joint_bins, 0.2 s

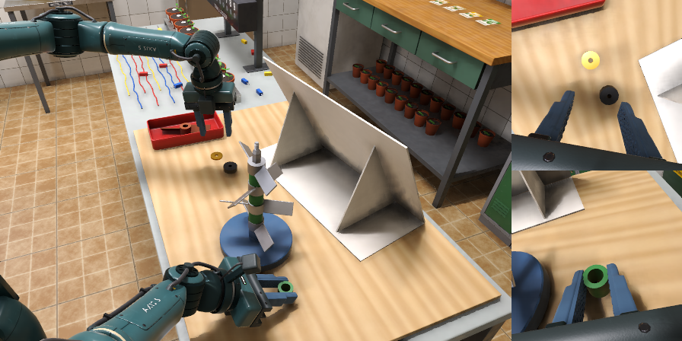R joints 71 2 -119 66 1 -43 -70, 607 63 32, 81 30 -50, 34 -94 0, 25. L joints 54 65 -57 85 -108 85 95, 483 457 121, 7 6 -100, 98 -18 6, 53. Torso joints 505. Camera 525 -356 656, 5 77 -63, 100 -6 0

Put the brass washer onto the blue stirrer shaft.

128 128 128 128 128 128 128 1 126 123 129 111 132 129 140 111 128
